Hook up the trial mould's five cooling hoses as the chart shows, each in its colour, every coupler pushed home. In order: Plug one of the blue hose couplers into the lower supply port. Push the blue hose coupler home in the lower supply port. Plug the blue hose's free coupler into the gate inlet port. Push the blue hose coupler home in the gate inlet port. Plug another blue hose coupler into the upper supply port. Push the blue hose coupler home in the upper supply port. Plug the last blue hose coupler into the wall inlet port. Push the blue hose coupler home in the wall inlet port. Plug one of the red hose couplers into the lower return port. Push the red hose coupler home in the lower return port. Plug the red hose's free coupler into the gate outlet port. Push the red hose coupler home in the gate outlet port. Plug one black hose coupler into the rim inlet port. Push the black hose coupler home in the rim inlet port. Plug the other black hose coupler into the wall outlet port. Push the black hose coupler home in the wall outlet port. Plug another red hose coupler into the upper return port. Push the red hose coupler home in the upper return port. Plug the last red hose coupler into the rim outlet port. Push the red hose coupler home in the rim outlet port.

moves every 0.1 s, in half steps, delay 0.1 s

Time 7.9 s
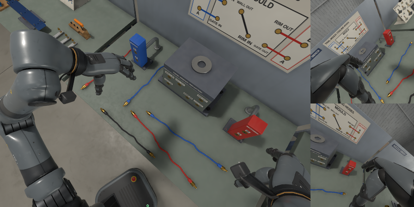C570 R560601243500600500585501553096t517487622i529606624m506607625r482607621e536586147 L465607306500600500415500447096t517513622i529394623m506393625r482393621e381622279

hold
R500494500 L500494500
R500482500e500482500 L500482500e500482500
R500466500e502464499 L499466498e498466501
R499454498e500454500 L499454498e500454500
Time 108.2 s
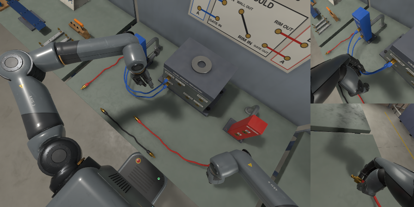C570 R568697242505590544515543411011t516534623i525562625m506561624r486543556e585591181 L490663335545584469556446437030t517477623i526430624m506430624r487460567e397600313

R543500529523452508500e496500450
R543500529522452510500
R544502531520452511500
R545504533519452514500
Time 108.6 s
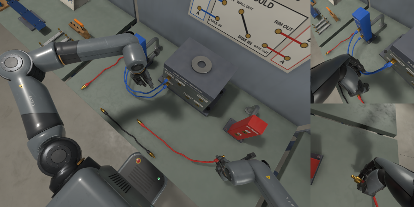C570 R576697249481581556541558430011t516534623i525562625m506561624r486543556e584592171 L490663335545584469556446437030t517477623i526430624m506430624r487460567e397599313

R548508536516460513500
R551516541513472510500
R541520539507484506500
R525520528503494503500
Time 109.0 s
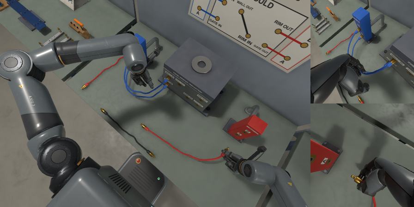C570 R586699256458571556553569451011t516534623i525562625m506561624r486543556e585596170 L490663335545584469556446437030t517477623i526430624m506430624r487460567e397600313

R511514515
Rt506532485m500484492
Rt505525489i499484494m500487494
Rt504525490m500488494
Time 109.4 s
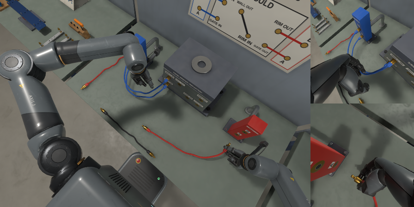C570 R589702260456570556554571454011t517534623i525562625m506561624r486543556e586599173 L490663335545584469556446437030t517477623i526430624m506430624r487460567e397600313

hold
hold
hold
hold
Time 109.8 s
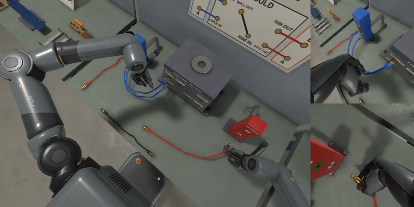C570 R589702260456570556554571454011t517533623i525562625m506561624r486543556e586599173 L490663335545584469556446437030t517477623i526430624m506430624r487460567e397600313

R516496511501494497500
R532496523505490496500
R536498532
R532500534
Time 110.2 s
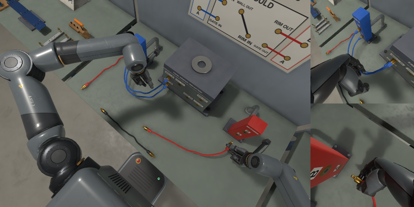C570 R593701263455570555557571458011t517533623i525562625m506561624r486543556e587600175 L490663335545584469556446437030t517477623i526430624m506430624r487460567e397600313

R525500528t503528489
R516498521t504531486i499482493m500486493
R507498510t504530487
Rt503526490i499484494m500489495
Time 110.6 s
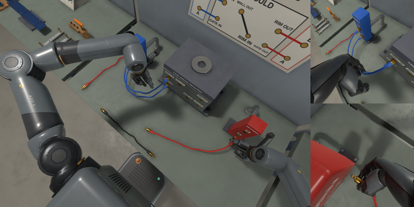C570 R598701269454570555557571458011t517534623i525562625m506561624r486543556e587602180 L490663335545584469556446437030t517477623i526430624m506430624r487460567e397600313

hold
hold
hold
R503500503
R507500506
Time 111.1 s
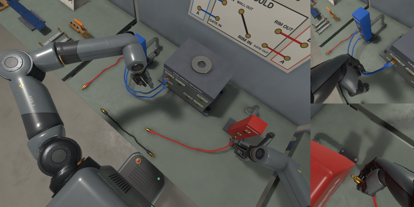C570 R598701269455570556557571458011t517533624i525562625m506561624r486543556e587602180 L490663335545584469556446437030t517477623i526430624m506430624r487460567e397600313

R508500508
R508500508
R506500508
R506500508
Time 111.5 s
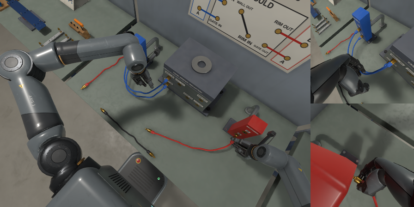C570 R600701271455570556557571458011t517533624i525562625m506561624r486543556e588603181 L490663335545584469556446437030t517477623i526430624m506430624r487460567e397600313

R508498509
R508498509e499496513
R509498511t504529487i499482493m500487494
R510496513t505533485i498481493m500485493
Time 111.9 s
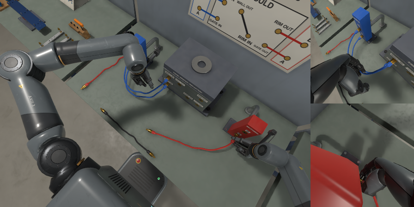C570 R601702272454570555557571457011t516533624i525562625m506561624r486543556e588603183 L490663335545584469556446437030t517477623i526430624m506430624r487460567e397600313

R511496515t506536482i498479491m500483491
R510498513m500483492
hold
R498498501502500499500t507535483
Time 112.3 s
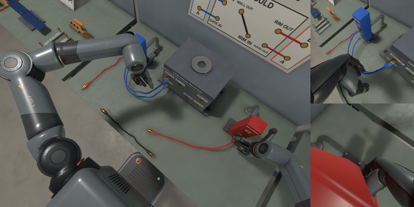C570 R602702273454570555557571457011t515534623i525562624m506561624r486543556e588604185 L490663335545584469556446437030t517477623i526430624m506430624r487460567e397600313

hold
hold
hold
hold
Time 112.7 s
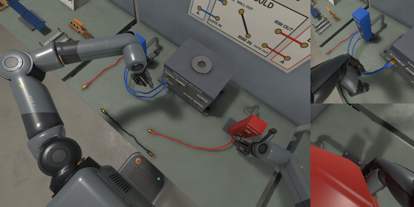C570 R602702273454570555557571458011t516534623i525562624m506561624r486543556e588604184 L490663335545584469556446437030t517477623i526430624m506430624r487460567e397600313

hold
Rt503519493i499489496m500491496
Rt500501500i500500501m500499500
Rt500499500i500501500m500501500
Rt500499500i500501500m500502500
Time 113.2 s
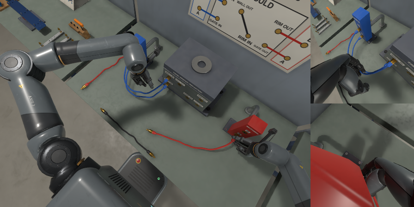C570 R602701273454570555557571458014t516532624i525564625m506562625r486543556e588604184 L490663335545584469556446437030t517477623i526430624m506430624r487460567e397600313

Rt500499499i500502499m500502499
Rt500498499i500502499m500502499
Rt500498500i500502500m500502500
R499500498
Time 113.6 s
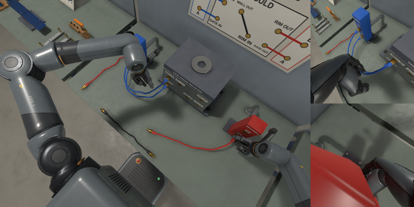C570 R602701273454570555557571458018t516531623i525566624m506564624r486543556e588604185 L490663335545584469556446437030t517477623i526430624m506430624r487460567e397600313

R498500494
R493502488t501499500i500499500r500498504
R482502479498502501500i500498500r500497506 L502500499
R469504470495506504500r500498507
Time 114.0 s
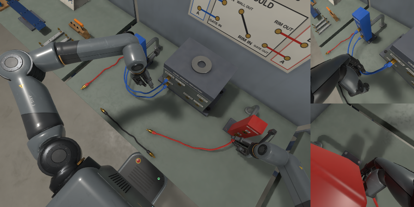C570 R601702272455570555557571458020t516529624i525567625m506565625r487542558e588603184 L490663335545584469556446437030t517477623i526430624m506430624r487460567e397600313

R470504472495506504500r500499506
R485502485r500500505
L498500501
L498500501
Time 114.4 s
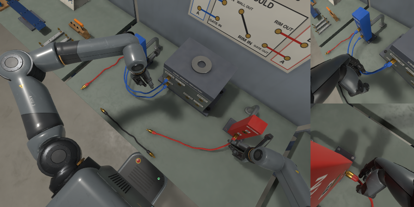C570 R596702267455570555554571454020t517529623i525565625m506565625r487540566e587602180 L490663335545584469556446437030t517477623i526430624m506430624r487460567e397600313

hold
Rt500504500i499494500m500495500
hold
Rt500504500i499494500m500495500
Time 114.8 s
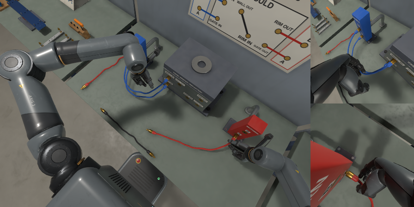C570 R596702267455570555554571454016t517530623i525563625m506563625r487540566e587602180 L490663335545584469556446437030t517477623i526430624m506430624r487460567e397600313

Rt500504500i499494500m500495500
Rt500504500i499494500m500495500
Rt500504500m500495500
Rt500505500i500499499m500494500
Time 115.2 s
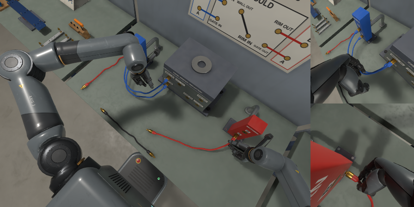C570 R596702267455570555554571454006t517534624i524557626m506557625r487540566e587602180 L490663335545584469556446437030t517477623i526430624m506430624r487460567e397600313

Rt500506500m500494500
Rt500506500m500494500
Rt500502499m500493499
Rt501515495i499491497m500492495r500500499
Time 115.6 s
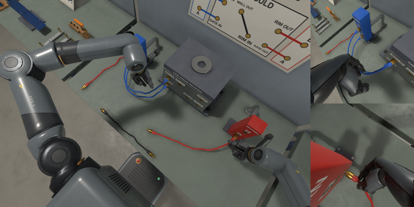C570 R596702267455570555554571454004t517535625i524558625m506554627r487540566e587602180 L490663335545584469556446437030t517477623i526430624m506430624r487460567e397600313

Rt502523491i499487496m500489493r500500497
R502500504
R508498508r500500497
R513496514t503524491i499488496m500488494r500500497
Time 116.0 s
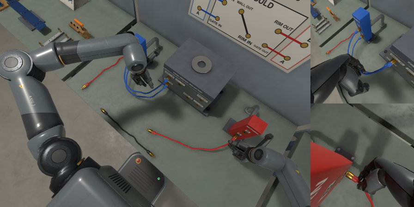C570 R596702267455570555554571454002t516535624i524556625m506552626r487541564e587602180 L490663335545584469556446437030t517477623i526430624m506430624r487460567e397600313

R515494520t504528489i499486495m500487493
R517494523t504532486i499484493m500485491r500500497
R520494526t505535484i499483492m500484490r500500497
R522494525t506539481i498481491m500482489
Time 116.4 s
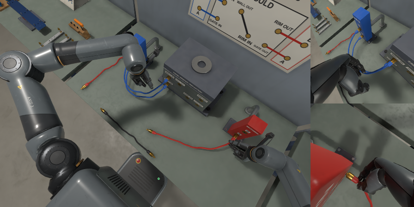C570 R597702268454571554553570453001t516535624i524555625m506551625r487541560e587603182 L489662334545584469556446437030t517477623i526430624m506430624r487460567e397600313

R522492525t507542478i498479490m500481487r500501497
hold
hold
Rr500501499
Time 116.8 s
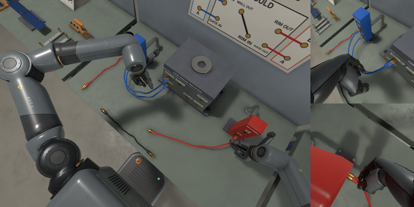C570 R598702268454571554553570453001t516536624i524556625m506551625r487541557e588603182 L489662334545584469556446437030t517477623i526430624m506430624r487460567e397600313

hold
hold
R505496511r500501500
R496500502
R495502498
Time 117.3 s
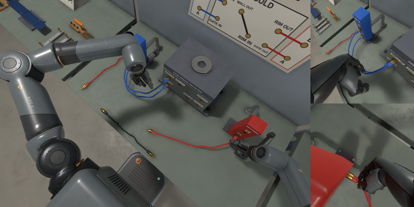C570 R598702268454570554554571454001t516537624i524556625m506551625r486543556e588603182 L489663335545584469556446437030t517477623i526430624m506430624r487460567e397600313

R492500497
R494498496 L500500500
hold
R497500497500500500500 L502498499
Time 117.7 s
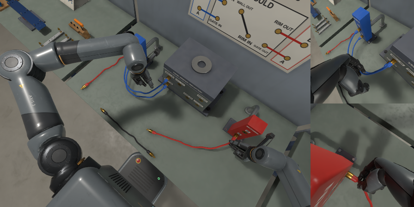C570 R597702268455570555554571454001t516537624i524556625m506551625r486543557e588602180 L490663335545584469557446438030t517477623i526430624m506430624r487460567e397600313

hold
Rt506540479m500481488 L498500496
R499500498t504529486i499486493m500489492r500499502 L500506489
R500500500t502506496i500502498m500506497r500498506 L501512478
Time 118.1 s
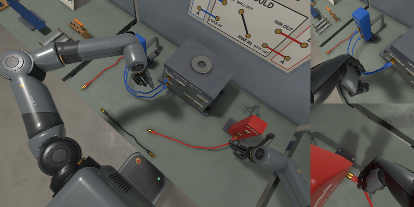C570 R598702268455570555554571454001t516537624i524556625m506551625r486543557e587602180 L490663335545584469557446438030t517477623i526430624m506430624r487460567e397600313

R501500502t501489499i501512500m500517499r500499507 L504522459
R502498499t501485500i501513500m500518500r500499505 L508530442501496502500
R505490491t500483500i501513500m500515501r500499505 L508528433504480505500
R505480482t500492501i501505500m500506501 L510520432508462509500
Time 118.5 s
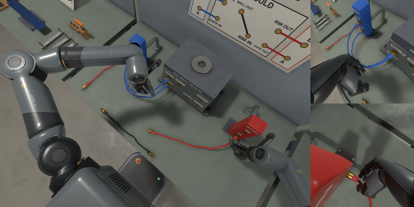C570 R598702267455570555554571454024t517527623i525568625m506568624r487541563e587602180 L491669325545584471559447439030t517477623i526430624m506430624r487460567e398601314

R504460470t500498500i500501500m500501500 L508512442510452513500
R499436457499498498500t500502500m500499500 L506508454511450515500
R481412451492492491500e478450440 L506512458509448516500
R466398452483484481500t500501500 L506518463506448515500
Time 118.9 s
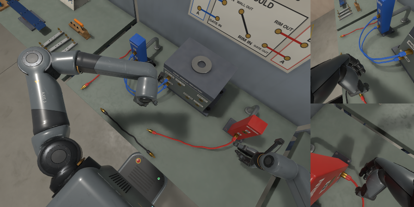C570 R598691260456571554555569454031t517523623i526571625m506571625r487540566e586598172 L493672314544590493581457461030t517477623i526430624m506430624r487460567e407603319

R462404458482482477500 L505524467505448515500
R466420467483484481500 L505526472503448516500e567520514
R477444477489490490500 L508528473503450516500e568520510
R489468485494496496500 L510530472501450517500
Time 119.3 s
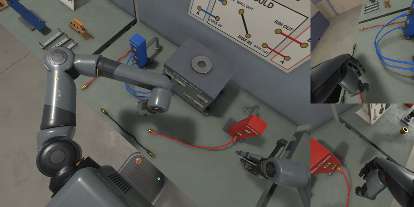C570 R591672251461583541570555454030t517523623i526570625m506571625r487540566e580589161 L494677307532594510595468495030t517477623i526430624m506430624r487460567e422607323

R495486493497498499500 L510532472498448516500
R497496499 L508532477496448517500
L506532478496450515500
L506534478495450513500
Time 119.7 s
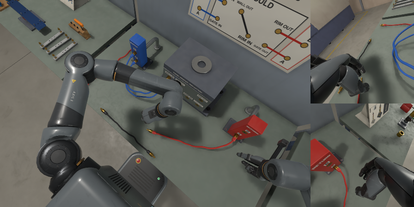C570 R590669250462584539571554454030t517523623i526571625m506571625r487540566e579588159 L495684302514597518593481533030t517477623i526430624m506430624r487460567e434614324

L506532478493450514500
L508532477490448513500
L508532479490448511500
L506532480489450509500
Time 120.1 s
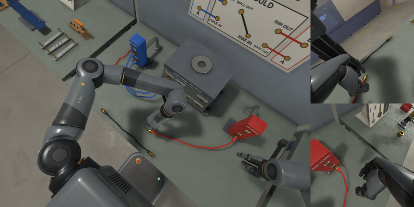C570 R590669250462584539571554454030t517523623i526571625m506571625r487540566e579588159 L496692297497599514574493567030t517477623i526430624m506430624r487460567e438622323

L505534481488452507500
L503538477488454507500
L503544472489462505500
L505548472493474503500
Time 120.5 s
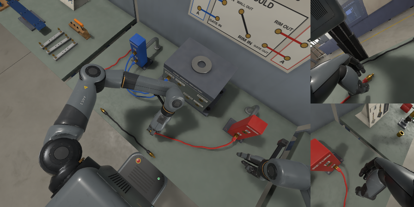C570 R590669250462584539571554454030t517523623i526571625m506571625r487540566e579588159 L497700292487599502546504589030t517477623i526430624m506430624r487460567e437629322

L505540476496488502500
L502526484
L500512491499500498500
hold
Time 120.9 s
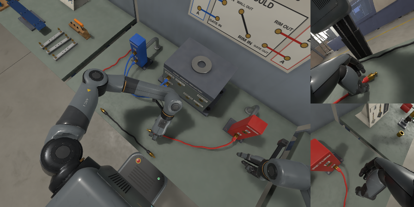C570 R590669250462584539571554454030t517523623i526571625m506571625r487540566e579588159 L498707287486599498538507592030t517477623i526430624m506430624r487460567e437635320

hold
hold
L500500500t500498500i500502500m500502500
L497504499t500496500i500504500m500504500
L493506499500498500500
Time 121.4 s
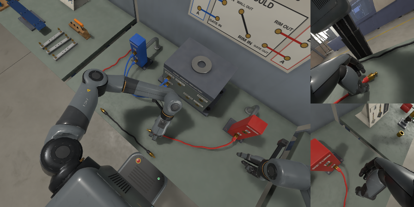C570 R590669250462584539571554454030t517523623i526571625m506571624r487540566e579588159 L498707287487599498538507592030t517476623i526430624m506430624r487460567e437636320

L491508500t501490498i500504499m500504499r500500499
L493508499500498500500t499500500i500499500m500500501r500499500
L492508497500498500500t501489497i500505499m500505498r500499498
L493508499500498500500t499504501i500498501m500499501r500500501
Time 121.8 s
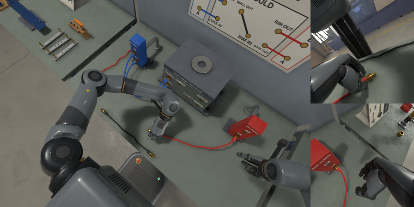C570 R590669250462584539571554454030t517523623i526571625m506571625r487540566e579588159 L496709287487599498537507593018t517469623i525434624m506435624r487460566e436636320

L493508499t501493499i500503500m500504499r500500499
L493508499500498500500t499506502i500498501m500498501r500500501
L496508500t500504501
L498510501r500500501
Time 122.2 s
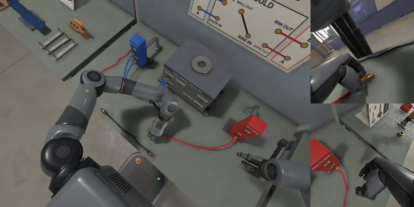C570 R590669250462584539571554454030t517523623i526571625m506571624r487540566e579588159 L495711286487599498536507593014t517467623i525435624m506437624r487459566e434637320

L500512500
L499512498m500499500
L499510498
L500500500
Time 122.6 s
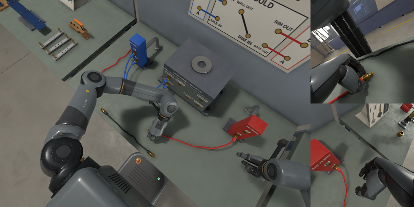C570 R590669250462584539571554454030t517523623i526571625m506571625r487540566e579588159 L495713287487599498535507593021t517472624i525434625m506435624r487459567e434638320

hold
L500500500
hold
hold
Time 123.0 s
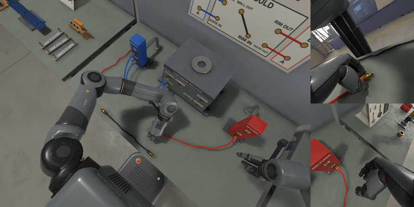C570 R590669250462584539571554454030t517523623i526571625m506571625r487540566e579588159 L495713287487599498535507593022t517472624i525434625m506434624r487459567e435638320

hold
Lt499497500i500503500m500502500
Lt500495500i500505500m500505500
Li499505500
Lt500495500i499506500m500505500
Lt501494498i500504499m500502499
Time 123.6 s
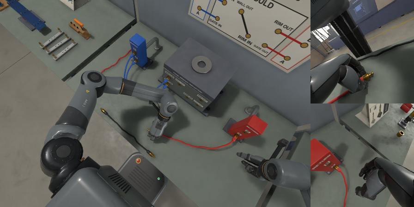C570 R590669250462584539571554454030t517523623i526571625m506571624r487540566e579588159 L495713286487599498535507593016t517470624i525437625m506437625r487459567e435638320

Lt502479493i499510496m500508496r500500498
Lt504467485i499516493m500514493r500500497
Lt505464482i498519492m500517491
Lt505464483i498520492r500500497
